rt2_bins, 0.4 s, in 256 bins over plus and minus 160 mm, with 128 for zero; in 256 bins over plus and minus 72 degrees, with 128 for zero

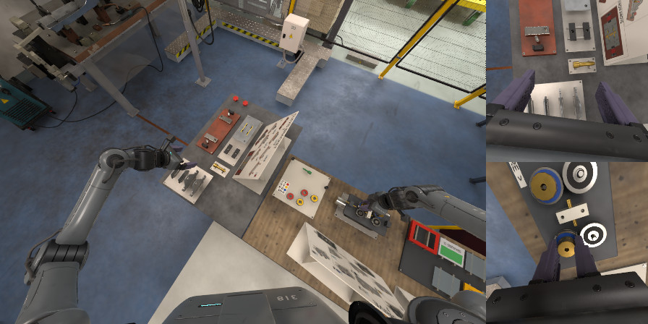R 260 -620 96, 0 0 -100, -73 69 0, 26. L 525 230 250, 37 -41 -84, -77 -64 -3, 94. Camera 216 -4 930, 36 -3 -93, -8 -100 0

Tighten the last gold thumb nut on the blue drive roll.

0 128 128 128 128 128 45 255 128 128 128 128 128 128 0
